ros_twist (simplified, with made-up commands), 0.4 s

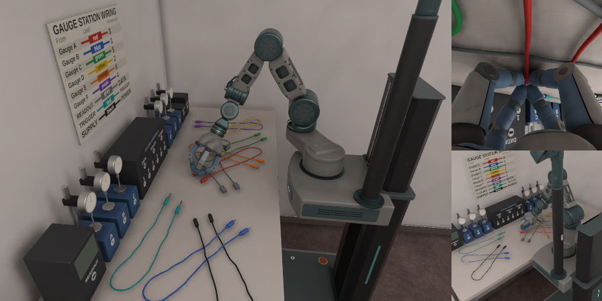R 523 0 882, 43 49 -76, -18 87 46, 7, tips 0 -17 155, 16 0 155, 0 9 152, -9 0 152. Base. Camera 287 956 1566, 11 -85 -52, -99 -13 0

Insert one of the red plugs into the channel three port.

twist: {linear: {x: 0.006, y: 0.003, z: 0.048}, angular: {x: 0.00, y: 0.00, z: -0.02}}
gripper: {position: 0.000}
thumb: {thumb_x: 0.000, thumb_y: -0.012, thumb_z: 0.010}
index: {index_x: 0.015, index_y: 0.000, index_z: 0.016}
middle: {middle_x: 0.000, middle_y: 0.016, middle_z: 0.017}
ring: {ring_x: -0.016, ring_y: 0.000, ring_z: 0.017}
cmd_vel: {linear: {x: 0.000, y: 0.000}, angular: {z: 0.000}}
